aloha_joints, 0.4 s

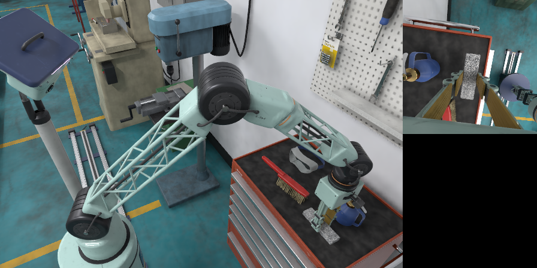R joints 25 40 88 0 53 65, 795 -352 445, -2 1 -100, -100 0 2, 43. Torso joints 155. Base. Camera 135 -698 1405, 33 69 -65, 90 -44 -2
[0.432, 0.690, 1.539, 0.000, 0.930, 1.139, 0.24, 0.155, 0.000, 0.000, 0.000]

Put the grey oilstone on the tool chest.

[0.437, 0.733, 1.487, -0.003, 0.920, 1.135, 0.19, 0.155, 0.000, 0.000, 0.000]
